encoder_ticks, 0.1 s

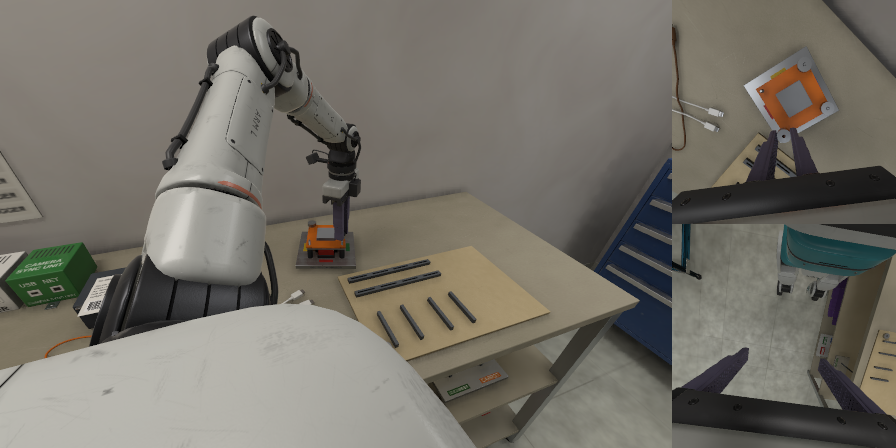R joints 125 30 -89 101 -56 102 -106, 371 -104 1206, 0 0 -100, 0 100 0, 128. L joints -28 124 -30 71 -29 56 97, 334 678 954, 1 0 -100, 68 74 0, 23. Torso joints 405. Base. Head 70 33. Camera 101 84 1394, 29 79 -54, 94 -34 0
3475,2392,1036,3192,1411,3209,846,128,1732,3459,1709,2853,1718,2679,3149,23,405,0,0,2048,2844,2423

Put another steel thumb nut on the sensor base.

3475,2392,1036,3192,1412,3209,846,128,1718,3454,1722,2838,1719,2686,3147,0,405,0,0,2048,2843,2423
